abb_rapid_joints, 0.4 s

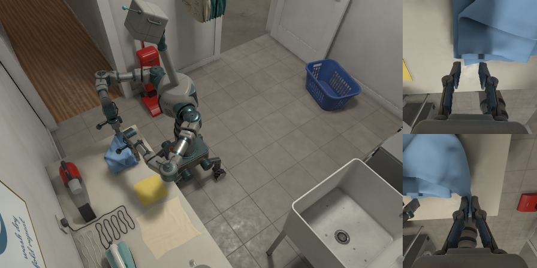R joints 105 26 -84 109 -84 96 -96, 451 -45 870, -1 0 -100, -1 -100 0, 4. L joints 96 42 -84 124 88 -94 77, 416 132 808, 0 0 -100, -8 -100 0, 34. Torso joints 205. Base. Camera 596 1156 2310, -32 -51 -80, -85 53 0
T_ROB_R: MoveAbsJ [105.0,25.8,-84.2,108.7,-83.9,96.1,-96.1], vmax, fine, tool0;
T_ROB_R: g_MoveTo 3.7;
T_ROB_L: MoveAbsJ [95.6,42.0,-84.0,123.7,87.7,-94.0,76.8], vmax, fine, tool0;
T_ROB_L: g_MoveTo 33.6;
Set_torso [204.7];
Set_base [0.0,0.0,0.0];

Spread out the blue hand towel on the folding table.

T_ROB_R: MoveAbsJ [105.0,25.8,-84.2,108.7,-83.9,96.1,-96.3], vmax, fine, tool0;
T_ROB_R: g_MoveTo 0.0;
T_ROB_L: MoveAbsJ [92.6,42.3,-86.0,125.2,83.6,-92.3,78.4], vmax, fine, tool0;
Set_base [0.2,-0.1,0.0];
